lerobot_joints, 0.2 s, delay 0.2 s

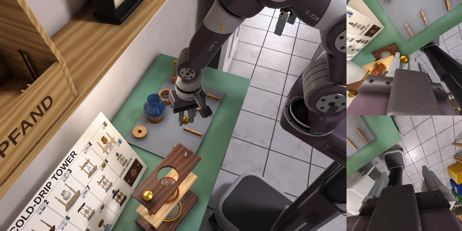R joints 11 9 22 124 0 25 -11, 336 -241 333, 0 0 -100, 0 -100 0, 94. L joints 29 12 38 105 1 24 -59, 345 345 287, 1 0 -100, -48 -88 0, 25. Torso joints 961. Base. Camera 35 754 959, 41 -46 -79, -74 -67 1
{"right_j1.pos": 10.9, "right_j2.pos": 9.1, "right_j3.pos": 22.0, "right_j4.pos": 124.5, "right_j5.pos": 0.1, "right_j6.pos": 24.6, "right_j7.pos": -11.0, "right_grip.pos": 100, "left_j1.pos": 29.1, "left_j2.pos": 12.4, "left_j3.pos": 38.3, "left_j4.pos": 104.9, "left_j5.pos": 1.0, "left_j6.pos": 23.9, "left_j7.pos": -58.7, "left_grip.pos": 27, "t1.pos": 961.1, "forward.pos": 0.0, "left.pos": 0.0, "turn_left.pos": 0.0}

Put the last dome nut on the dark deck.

{"right_j1.pos": 10.9, "right_j2.pos": 9.1, "right_j3.pos": 22.0, "right_j4.pos": 124.4, "right_j5.pos": 0.1, "right_j6.pos": 24.6, "right_j7.pos": -10.9, "right_grip.pos": 100, "left_j1.pos": 41.8, "left_j2.pos": 6.4, "left_j3.pos": 35.2, "left_j4.pos": 108.2, "left_j5.pos": 0.5, "left_j6.pos": 29.9, "left_j7.pos": -54.6, "left_grip.pos": 17, "t1.pos": 961.1, "forward.pos": 0.0, "left.pos": 0.0, "turn_left.pos": 0.0}
